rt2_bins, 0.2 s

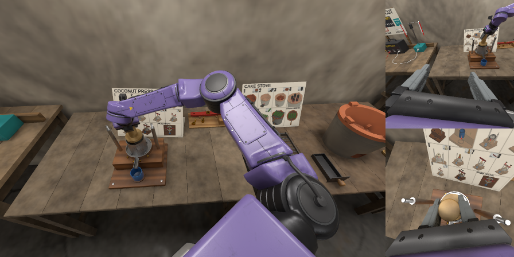R 683 -125 255, 53 -12 -84, -25 -97 -2, 41. L 346 428 397, 85 -42 -32, -51 -81 -29, 94. Base. Head -38 47. Camera 113 -49 775, 53 -42 -74, -62 -79 0

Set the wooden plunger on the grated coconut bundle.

0 128 128 117 128 130 128 170 128 128 128 128 128 128 0 128 128 128 128 128
